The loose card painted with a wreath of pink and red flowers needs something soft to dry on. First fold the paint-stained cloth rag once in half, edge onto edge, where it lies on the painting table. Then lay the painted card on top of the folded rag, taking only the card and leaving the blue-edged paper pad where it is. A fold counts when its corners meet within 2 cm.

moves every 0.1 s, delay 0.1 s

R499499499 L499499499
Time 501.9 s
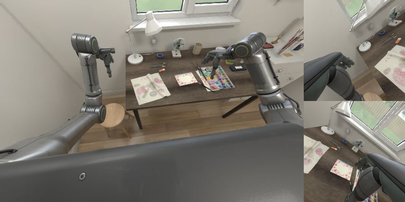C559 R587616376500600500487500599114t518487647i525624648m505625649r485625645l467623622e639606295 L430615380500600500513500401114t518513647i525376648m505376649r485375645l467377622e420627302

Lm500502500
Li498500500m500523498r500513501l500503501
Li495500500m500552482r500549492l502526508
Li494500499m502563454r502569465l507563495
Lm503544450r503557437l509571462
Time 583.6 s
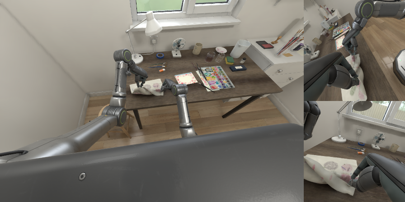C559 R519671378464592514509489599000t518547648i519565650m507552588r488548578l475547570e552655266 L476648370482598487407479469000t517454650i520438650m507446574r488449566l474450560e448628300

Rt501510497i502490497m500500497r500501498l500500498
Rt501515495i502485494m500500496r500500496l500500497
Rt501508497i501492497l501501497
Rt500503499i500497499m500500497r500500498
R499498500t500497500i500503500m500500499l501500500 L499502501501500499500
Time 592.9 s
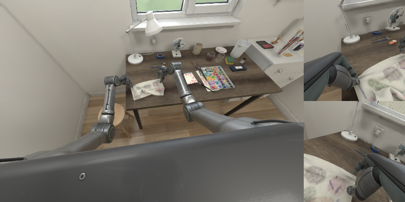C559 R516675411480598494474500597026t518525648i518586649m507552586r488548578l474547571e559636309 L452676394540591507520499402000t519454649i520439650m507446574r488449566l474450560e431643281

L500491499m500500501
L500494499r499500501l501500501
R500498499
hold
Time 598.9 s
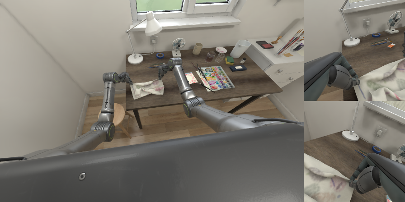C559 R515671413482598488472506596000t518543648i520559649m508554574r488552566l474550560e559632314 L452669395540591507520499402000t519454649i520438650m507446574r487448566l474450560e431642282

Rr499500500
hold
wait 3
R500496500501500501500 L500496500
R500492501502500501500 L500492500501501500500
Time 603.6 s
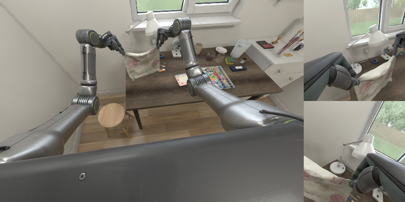C559 R509610434473595515467476591000t518543649i520559649m508554574r488552566l474550560e561609335 L447609412545588517510514401000t519454649i520439650m507446574r487448566l474450560e413617310

hold
hold
hold
hold
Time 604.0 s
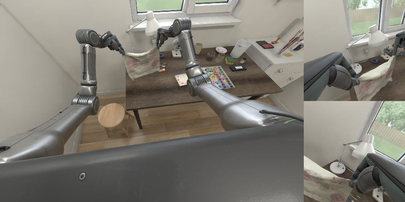C559 R509610434473595515467476591000t518543649i520559649m508554574r488552566l474550560e561609335 L447609412545588517510514401000t519454649i520439650m507446574r487448566l474450560e413617310

hold
hold
hold
hold
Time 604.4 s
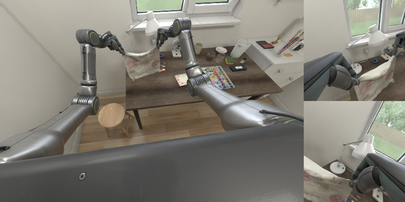C559 R509610434473595515467476591000t518543649i520559649m508554574r488552566l474550560e561609335 L447609412545588517510514401000t519454649i520439650m507446574r487448566l474450560e413617310

hold
hold
hold
hold
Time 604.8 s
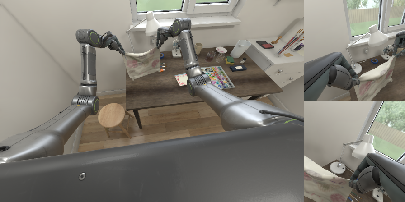C559 R509610434473595515467476591000t518543649i520559649m508554574r488552566l474550560e561609335 L447609412545588517510514401000t519454649i520439650m507446574r487448566l474450560e413617310

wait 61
R500501499 L500501499
R500504499 L500504499
R500510500 L500511499500501500500
R501516499 L500516497500501499500
R503523494501500500500 L502521492499501499500
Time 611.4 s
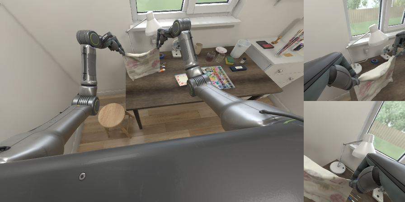C559 R509612435473595515467476591000t518543649i520559649m508554574r488552566l474550560e561609335 L447610412545588517509514401000t519454649i520439650m507446574r487448566l474450560e413618309

R505527488 L505523485499501499500
R507526480 L508523477499501499500
R509523473 L510520471499501499500
R511520468501500501500 L511518468499501499500
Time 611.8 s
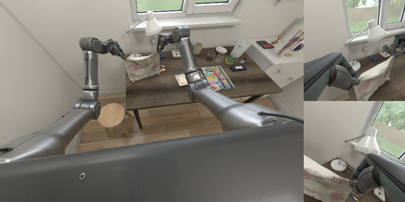C559 R510620432473595516467475591000t518543649i520559649m508554574r488552566l474550560e562615330 L448618408547587515508513401000t519454649i520439650m507446574r487448566l474450560e414623304

R512518466 L511517467498501499500
R512518466t502525491i504476489 L511518468498502499500t501474490i504524490
R511519467t503529488i506473486 L511520468
R511521467t503533486i506469484 L511521469498502499500t502470488i505528487m500500501
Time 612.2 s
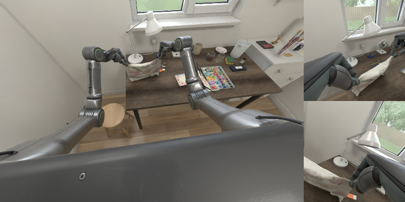C559 R514626422472595517468474591000t518543648i520559649m508554574r488552566l474550560e565625321 L452624399548587514508511401000t519454649i520439650m507446574r487448566l474450560e418631297

R511523468500499500500t504536484i507466481 L511523470t501476491i503521491
R511524469t504535485i507467482 L510523471498502499500t500476491
R511524470t503531487i506470485 L510524471
R510525470500500500500t502523492i504477490m500500499r500500499l500501499 L509524472
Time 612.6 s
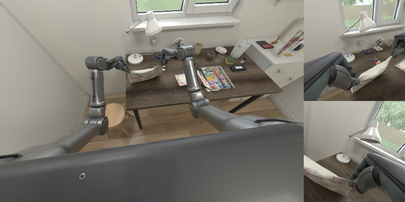C559 R517634412472594517467474591000t518544648i520559649m508554574r488552566l474550560e568634312 L455631389549587511506510401000t519454649i520438650m507446575r487448566l474450560e423638288

R510525470t502521493i504480492 L509525472498501499500
R510526470m500499500 L510525472
R510525471l501499501 L509525472498502499500
R509524473501500500500r500500501 L509523474
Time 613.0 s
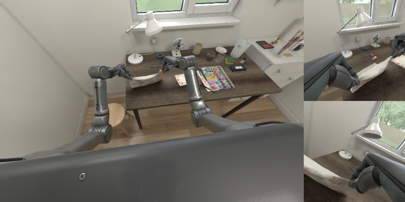C559 R521642403472594517468474591000t518542649i520558648m508554573r488552566l473551559e570641301 L458640380549586509505508400000t519454649i520438650m507446575r487448566l474450560e428644279

R508521475 L508521477498502499500
R507518479 L507517480
R506514483 L505514484498501499500
R504510488m500500501 L503510488499501499500
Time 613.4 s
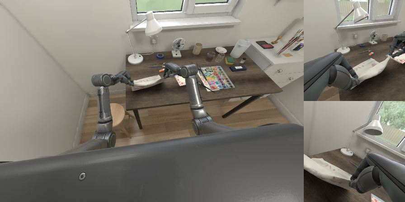C559 R524650395472594518468473591000t518543649i520559649m508553574r488552567l474550561e572647291 L461647373550586507503506400000t519454649i520438650m507446575r487448566l474450560e433648271

R503507491 L502507492
R501503495 L501503495
hold
L500500498
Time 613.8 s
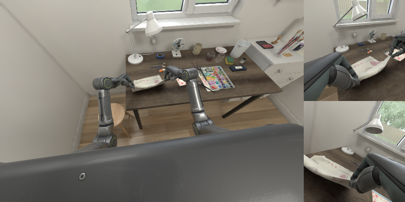C559 R525653392472594518468473591000t518543649i520559649m508553575r488552567l474550561e572648287 L462650370551586506503505400000t519454649i520438650m507446575r487448566l474450560e434650268

hold
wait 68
R500497499 L500497499
R500494499 L501494498
R501489498 L502489498
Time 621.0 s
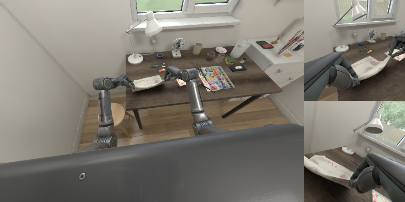C559 R525653391472594518468473591000t518543649i520559649m508553575r488552567l474550561e572648287 L462650369551586506502505400000t519454649i520438650m507446575r487448566l474450560e434650267

R502484498 L503485497
R503481498 L503481498
R503478499 L503479498
R502477500 L503477500
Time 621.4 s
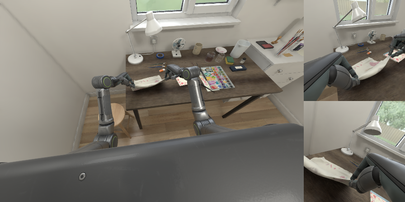C559 R526648391472594518468473591000t518543649i520559649m508553575r488552567l474550561e574648289 L463645369551586506503505400000t519454649i520438650m507446575r487448566l474450560e435649269

R503477500 L503477500
R505479498 L505478498
R507480496 L507480496
R509486491 L509486491
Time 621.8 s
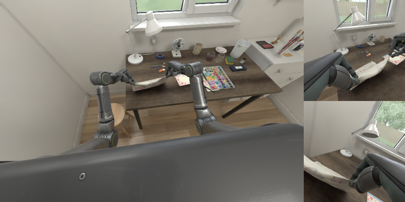C559 R527641391472594518468473591000t518543649i520559649m508553575r488552567l474550561e576645292 L464638369551586506503505400000t519454649i520438650m507446575r487448566l474450560e436647273

R509493488 L510493488
R507504488 L508503487
R503512490 L504512490
R500518493 L500518493
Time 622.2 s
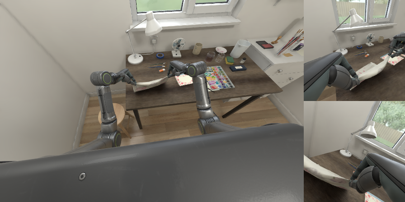C559 R530640388472594518468473591000t518543649i520559649m508553575r488552567l474550561e580645292 L467637366551586506503505400000t519454649i520438650m507446575r487448566l474450560e440647272

R498520495 L498520496
R497520497 L497521496
R498520497 L497521497
R498519497 L498519497
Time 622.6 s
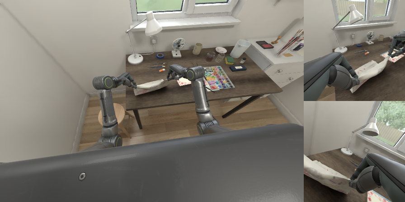C559 R529647387472594518468473591000t518543649i520559649m508553575r488552567l474550561e579648287 L467643364551586506502505400000t519454649i520438650m507446575r487448566l474450560e441649267

R499516497 L498516497
R499512497 L499512498
R500508498 L499508498
hold
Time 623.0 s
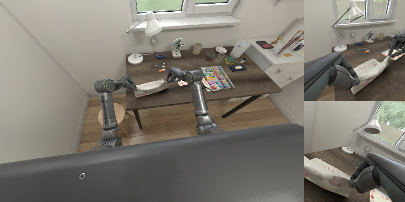C559 R529652386472594518468473591000t518543649i520559649m508553575r488552567l474550561e577649284 L467649364551586506502505400000t519454649i520438650m507446575r487448566l474450560e442651264

hold
hold
R499499499
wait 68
R500501500502500501500 L499501501
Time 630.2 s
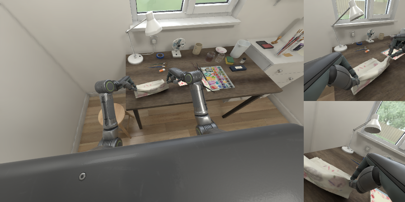C559 R529653386472594518468473591000t518543649i520559649m508553575r488552567l474550561e577650283 L467650364551586506502505400000t519454649i520438650m507446575r487448566l474450560e442651263

R499503501505500502500 L498504504
R499508504508500503500 L497509509
R498512507511501504500 L496514513501500500500
R497517511513501505500 L494518518504500500500
